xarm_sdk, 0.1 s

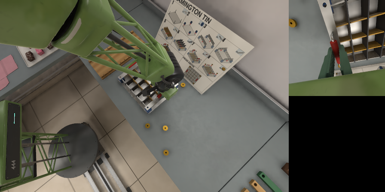R 882 40 943, 0 0 -100, -38 92 0, 14. Base. Camera 781 -144 1556, 3 32 -95, 95 -30 -7
arm.set_servo_cartesian([881.9, 39.8, 943.4, 179.9, -0.1, -157.6])
arm.set_gripper_position(112)
base.move(0.0, 0.0, 0.0)

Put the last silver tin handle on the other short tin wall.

arm.set_servo_cartesian([882.2, 39.5, 940.8, 179.9, -0.1, -157.6])
arm.set_gripper_position(63)
base.move(0.0, -0.1, 0.0)
